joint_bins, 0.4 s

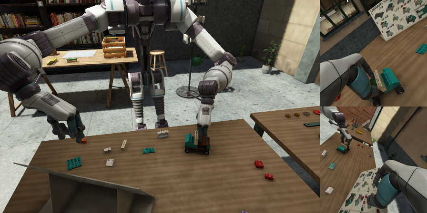R joints 73 55 -61 70 103 -70 -52, 766 -428 318, 0 0 -100, 52 86 0, 26, tips 22 26 153, 22 90 155, 9 54 92. L joints 37 41 -51 105 33 -59 27, 637 137 85, 1 0 -100, -91 41 -1, 13, tips 22 -35 153, 23 -81 155, 9 -56 78. Torso joints 568. Base. Camera 1313 -267 723, -83 23 -52, 27 96 -1

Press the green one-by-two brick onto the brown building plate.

128 128 128 128 128 128 128 55 128 128 128 128 128 128 128 128 128 129 127 128 126 128 128 127 0 128 128 128 128 128 128 128 128 128 128 128 128 128
